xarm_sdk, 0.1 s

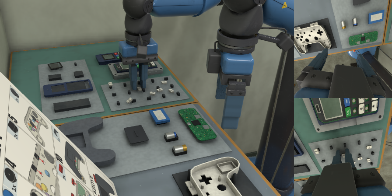R 458 -202 16, 0 0 -100, -92 38 0, 16. L 494 116 110, 0 0 -100, -71 -71 0, 94. Camera 959 420 448, -56 -65 -51, -76 65 1
right.set_servo_cartesian([458.5, -201.7, 16.2, 180.0, -0.1, -112.3])
right.set_gripper_position(149)
left.set_servo_cartesian([494.4, 116.0, 110.3, 179.9, 0.2, -45.0])
left.set_gripper_position(850)

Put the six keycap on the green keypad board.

right.set_gripper_position(113)
left.set_servo_cartesian([494.5, 116.0, 110.3, 179.9, 0.2, -45.0])
